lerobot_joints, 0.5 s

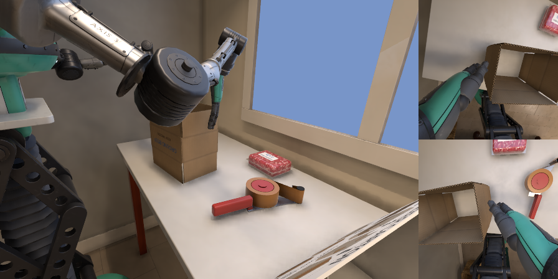R joints 45 29 -35 87 75 -103 85, 447 -78 312, -53 72 -45, 43 -23 -87, 29, tips 56 104 74, 26 143 97, 5 153 102, -17 142 101, -40 123 85. L joints 43 44 -32 85 83 -104 73, 445 203 312, -52 -72 -45, -43 -24 87, 30, tips 55 -104 74, 27 -143 97, 4 -153 102, -18 -143 100, -40 -123 85. Torso joints 441. Base. Camera 39 -647 435, 61 72 -34, 77 -64 1
{"right_j1.pos": 44.7, "right_j2.pos": 28.9, "right_j3.pos": -35.4, "right_j4.pos": 87.3, "right_j5.pos": 74.9, "right_j6.pos": -102.9, "right_j7.pos": 84.5, "right_grip.pos": 30, "right_thumb_x.pos": 55.9, "right_thumb_y.pos": 104.1, "right_thumb_z.pos": 74.0, "right_index_x.pos": 26.5, "right_index_y.pos": 143.1, "right_index_z.pos": 96.5, "right_middle_x.pos": 4.6, "right_middle_y.pos": 153.4, "right_middle_z.pos": 101.9, "right_ring_x.pos": -17.3, "right_ring_y.pos": 141.8, "right_ring_z.pos": 101.5, "right_little_x.pos": -39.7, "right_little_y.pos": 123.1, "right_little_z.pos": 85.0, "left_j1.pos": 42.7, "left_j2.pos": 43.5, "left_j3.pos": -31.5, "left_j4.pos": 84.8, "left_j5.pos": 82.9, "left_j6.pos": -103.9, "left_j7.pos": 72.9, "left_grip.pos": 31, "left_thumb_x.pos": 55.5, "left_thumb_y.pos": -103.7, "left_thumb_z.pos": 74.2, "left_index_x.pos": 26.8, "left_index_y.pos": -143.2, "left_index_z.pos": 97.0, "left_middle_x.pos": 4.5, "left_middle_y.pos": -153.3, "left_middle_z.pos": 101.8, "left_ring_x.pos": -17.8, "left_ring_y.pos": -142.8, "left_ring_z.pos": 100.4, "left_little_x.pos": -39.9, "left_little_y.pos": -122.8, "left_little_z.pos": 85.1, "t1.pos": 440.6, "forward.pos": 0.0, "left.pos": 0.0, "turn_left.pos": 0.0}

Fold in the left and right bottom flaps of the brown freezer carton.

{"right_j1.pos": 45.6, "right_j2.pos": 39.5, "right_j3.pos": -39.9, "right_j4.pos": 95.5, "right_j5.pos": 77.5, "right_j6.pos": -101.1, "right_j7.pos": 37.4, "right_grip.pos": 30, "right_thumb_x.pos": 55.9, "right_thumb_y.pos": 104.4, "right_thumb_z.pos": 74.1, "right_index_x.pos": 26.5, "right_index_y.pos": 143.1, "right_index_z.pos": 96.5, "right_middle_x.pos": 4.6, "right_middle_y.pos": 153.4, "right_middle_z.pos": 101.9, "right_ring_x.pos": -18.1, "right_ring_y.pos": 145.0, "right_ring_z.pos": 97.3, "right_little_x.pos": -39.7, "right_little_y.pos": 123.0, "right_little_z.pos": 85.1, "left_j1.pos": 41.6, "left_j2.pos": 53.0, "left_j3.pos": -33.9, "left_j4.pos": 91.5, "left_j5.pos": 84.0, "left_j6.pos": -100.9, "left_j7.pos": 23.5, "left_grip.pos": 31, "left_thumb_x.pos": 56.2, "left_thumb_y.pos": -104.2, "left_thumb_z.pos": 74.3, "left_index_x.pos": 26.8, "left_index_y.pos": -143.6, "left_index_z.pos": 96.7, "left_middle_x.pos": 4.5, "left_middle_y.pos": -153.4, "left_middle_z.pos": 101.7, "left_ring_x.pos": -17.3, "left_ring_y.pos": -145.5, "left_ring_z.pos": 96.9, "left_little_x.pos": -39.9, "left_little_y.pos": -122.9, "left_little_z.pos": 85.0, "t1.pos": 441.4, "forward.pos": 0.0, "left.pos": -0.1, "turn_left.pos": 0.0}
